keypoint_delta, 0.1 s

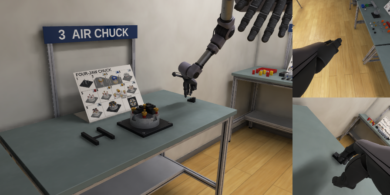R 283 486 1626, -1 100 0, 50 0 87, 44, tips 15 18 125, 23 76 126, 5 76 126, -11 41 66, -27 38 59. L 248 8 604, -16 87 47, 48 -35 80, 29, tips 55 -104 74, 30 -143 97, 5 -154 102, -20 -144 98, -44 -120 88. Base. Camera 1410, 0 30 95, 100 -1 0

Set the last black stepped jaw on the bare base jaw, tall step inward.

R535508542496501508506501491t500500500i500500500r500500500l500500500 L500500500498502497502499504t500500500i500500501m500500500r500500500l500498497 B500500500
